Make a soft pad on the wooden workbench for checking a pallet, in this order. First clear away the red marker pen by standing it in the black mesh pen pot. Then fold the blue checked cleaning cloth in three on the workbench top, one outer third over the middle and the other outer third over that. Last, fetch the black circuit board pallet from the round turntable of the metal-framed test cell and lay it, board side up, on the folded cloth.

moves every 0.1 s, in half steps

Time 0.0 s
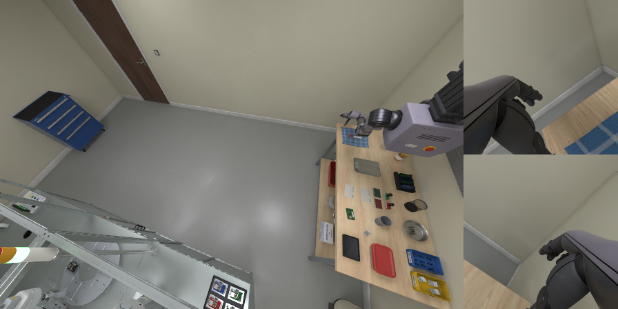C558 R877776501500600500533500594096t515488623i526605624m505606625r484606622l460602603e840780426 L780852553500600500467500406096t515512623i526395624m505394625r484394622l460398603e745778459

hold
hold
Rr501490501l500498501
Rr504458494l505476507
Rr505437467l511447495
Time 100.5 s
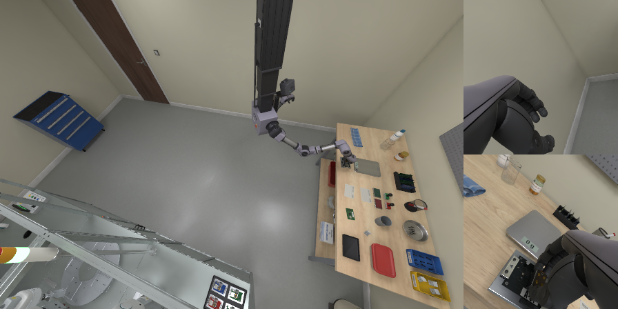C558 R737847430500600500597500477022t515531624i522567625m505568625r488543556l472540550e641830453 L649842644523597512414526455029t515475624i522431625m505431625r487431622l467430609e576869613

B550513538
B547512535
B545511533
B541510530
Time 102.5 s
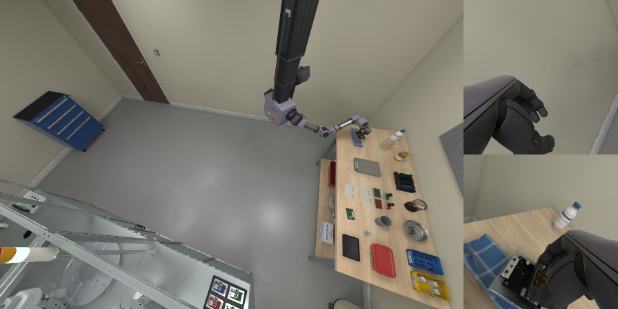C558 R798847503500600500600500501022t515531624i522567625m505568625r488543556l472540550e699830503 L661842690519597517428525436029t515475624i522431625m505431625r487431622l467430609e597869642

R505502507500508500500
R508506516500516500500
R514510527500524500500
R515516531500530500500
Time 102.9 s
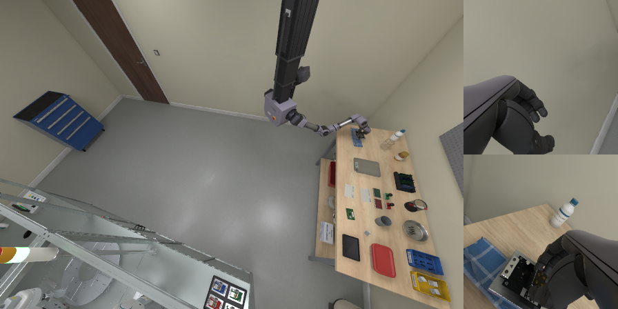C558 R799849506500600500600500490022t515531624i522567625m505568625r488543556l472540550e700830508 L661842689519597517428525436029t515475624i522431625m505431625r487431622l467430609e597869642

R514530527498526501500t506531487
R509544518497518499500
R503548509499510498500
R501542504
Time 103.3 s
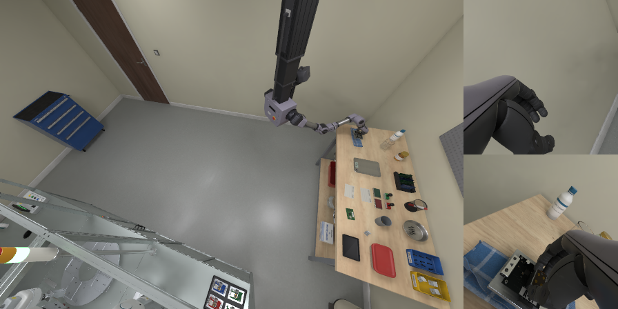C558 R801858510500600500597500476022t516530624i522567625m505567625r488543556l472540550e699832514 L661842690519597517428525436029t515475624i522431625m505431625r487431622l467430609e597869642

R502522499500500500500
R502504499
hold
hold
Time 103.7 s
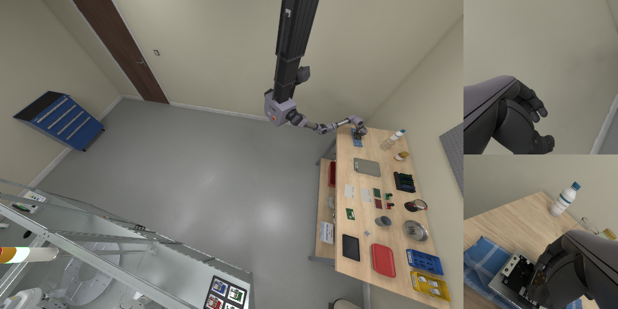C558 R802861510500600500597500475022t517530624i522567625m505567624r488543556l472540550e699833515 L661842689519597517428525436029t515475624i522431625m505431625r487431622l467430609e597869642

Rt503531487i499481494
R500502500
R500508500
R500510500
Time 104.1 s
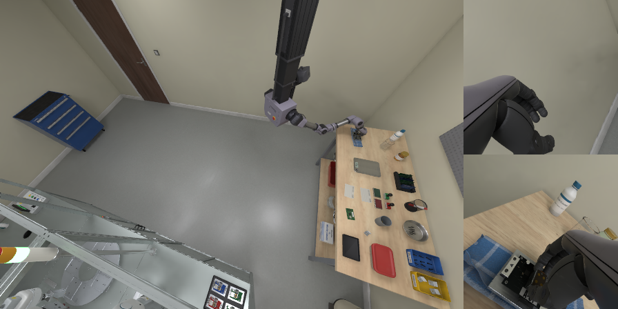C558 R801862510500600500597500476022t516530624i522567625m505567625r488543556l472540550e699833514 L661842689519597517428525436029t515475624i522431625m505431625r487431622l467430609e597869642

R500510500
R502510499
R502510499
R500510500
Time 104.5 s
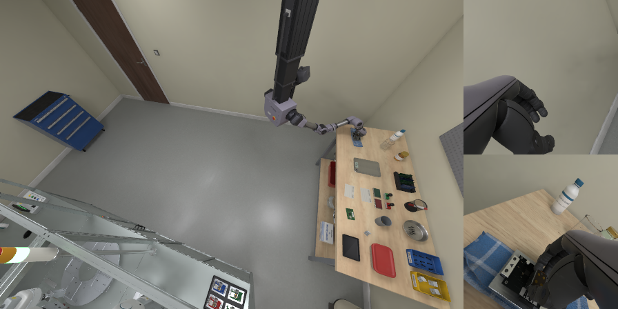C558 R802864510500600500597500476022t516530624i522567625m505567625r488543556l472540550e698834515 L661842690519597517428525436029t515475624i522431625m505431625r487431622l467430609e597869642

R500510500
R500498500
hold
hold
hold
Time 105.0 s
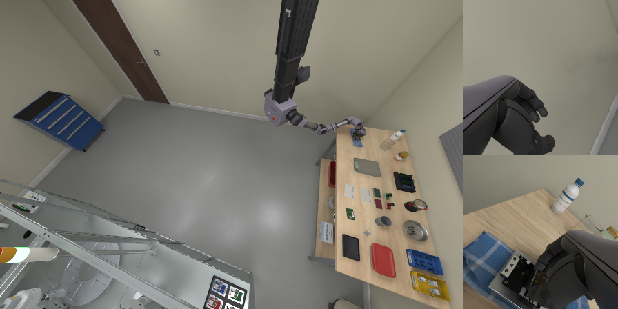C558 R801865510500600500597500476022t516530624i522567625m505567625r488543556l472540550e698834515 L661842690519597517428525436029t515475624i522431625m505431625r487431622l467430609e597869642

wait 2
R500500500t502527489i499484495m500488495
Rt501512496i500493498m500495498
Rt501500500i500501500m500500501
Rt501500500m500501500
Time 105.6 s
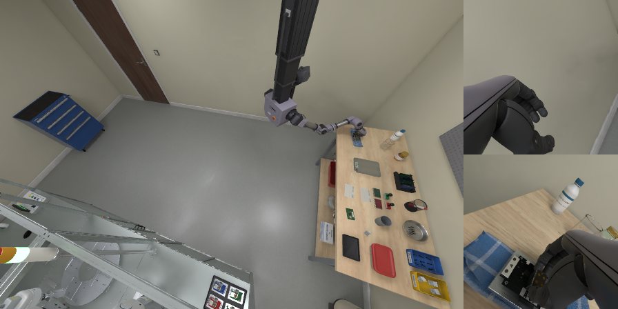C558 R802865510500600500597500475024t515529624i522568625m505568625r488543556l472540550e698834515 L661842689519597517428525436029t515475624i522431625m505431625r487431622l467430609e597869642

Rt501500500i500501500
Rt500500499m500501500
Rt500499500i500502500m500502500
Rt500493500i501506500m500506500r500499502l500499502
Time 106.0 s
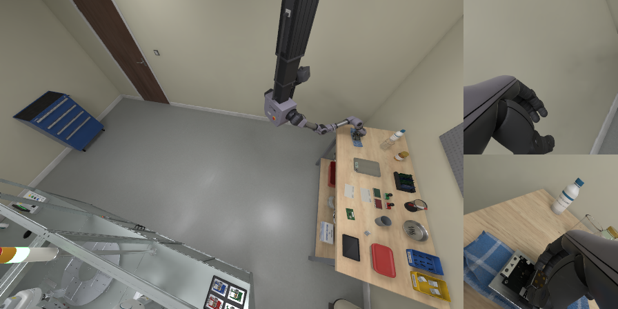C558 R801864510500600500597500476027t516527624i522570625m505569625r488543556l472540550e698834515 L661842690519597517428525436029t515475624i522431625m505431625r487431622l467430609e597869642

Rt499488500i501509500m500509500r500499505l500499504
Rm500508500r500497506l500499505
Rm500504500r500498506l500499505
Ri500499500m500501500r500499505l500499504
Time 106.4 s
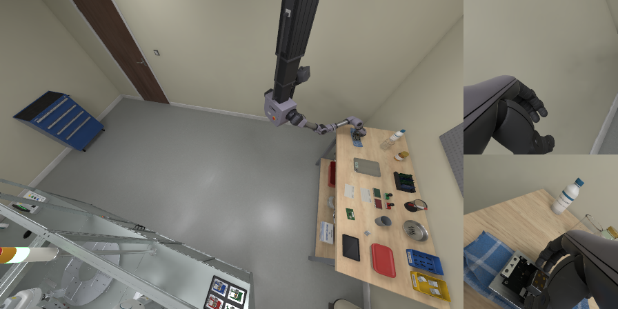C558 R802865510500600500597500476047t515516624i523578625m505579625r489540561l473539555e698834515 L661842690519597517428525436029t515475624i522431625m505431625r487431622l467430609e597869642

Ri500499500m500499500l500499503
R500484500
R499464498r500500501
R495440498t500501500l500500501
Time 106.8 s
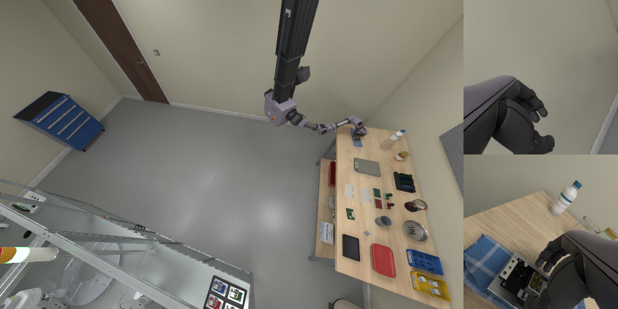C558 R801862510500600500597500476048t515515624i523578625m505578625r489540565l473538559e699833514 L661842690519597517428525436029t515475624i522431625m505431625r487431622l467430609e597869642

R489426500
R470424498
R447430496
R436444493
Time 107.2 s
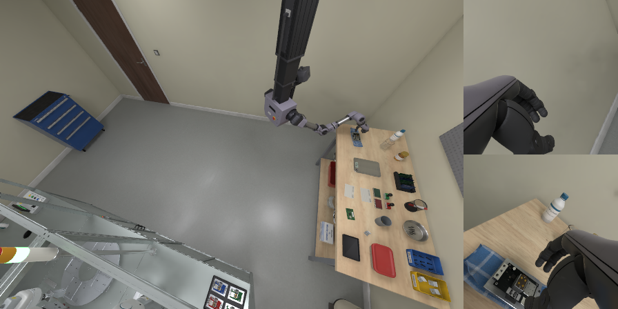C558 R797847510501600500597499475047t515516624i523578625m505578625r489540566l473538560e698834511 L661842690519597517428526436029t515475624i522431625m505431625r487431622l467430609e597869642

R438452493
R451464494
R464474496
R478486499
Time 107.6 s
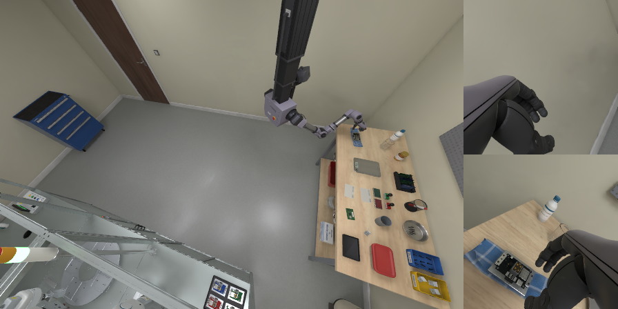C558 R785837509501600500597499475047t515516624i523578625m505578625r489540566l473538560e695837505 L661842689519597517428525436029t515475624i522431625m505431625r487431622l467430609e597869642

hold
hold
hold
hold
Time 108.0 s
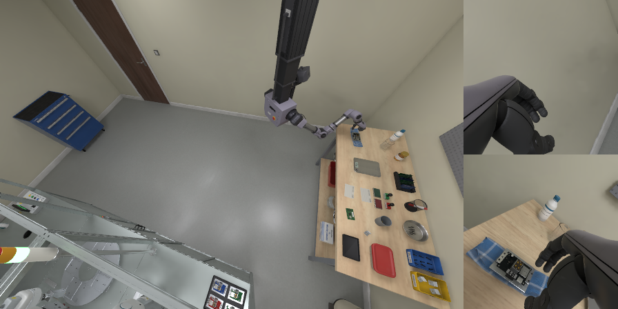C558 R783836509500600500597500476047t515516624i523578625m505578625r489540566l473538560e695837505 L661842690519597517428525436029t515475624i522431625m505431625r487431622l467430609e597869642

hold
hold
hold
hold
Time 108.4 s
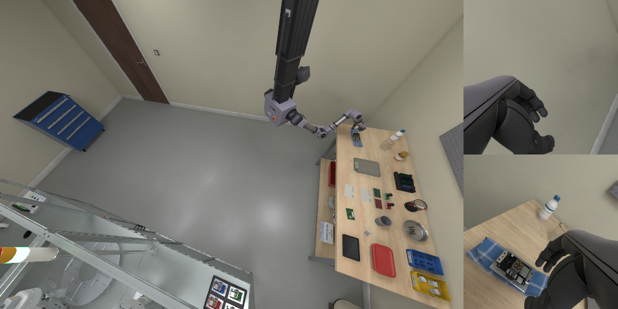C558 R783836509500600500597500476047t515516624i523578625m505578625r489540566l473538560e695837505 L661842689519597517428525436029t515475624i522431625m505431625r487431622l467430609e597869642

hold
hold
hold
hold
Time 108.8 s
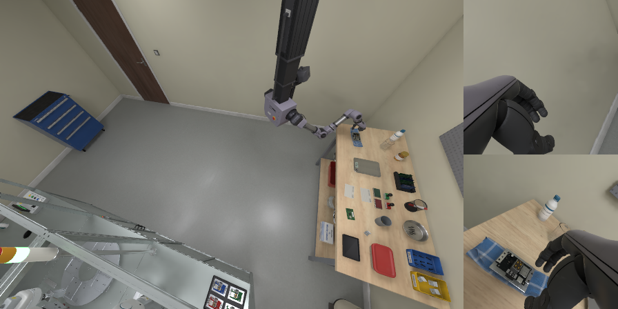C558 R783836509500600500597500476047t515516624i523578625m505578625r489540566l473538560e695837505 L661842689519597517428525436029t515475624i522431625m505431625r487431622l467430609e597869642

done
